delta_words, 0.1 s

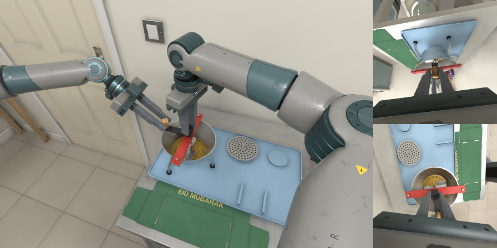R -1 481 421, 0 100 0, -59 0 -81, 25. L -82 487 448, 73 62 -28, 35 0 94, 26. Base. Camera 666, -1 74 67, 100 2 0

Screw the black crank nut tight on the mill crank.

R down 1 cw 36 close 25 L right 0 B500500500
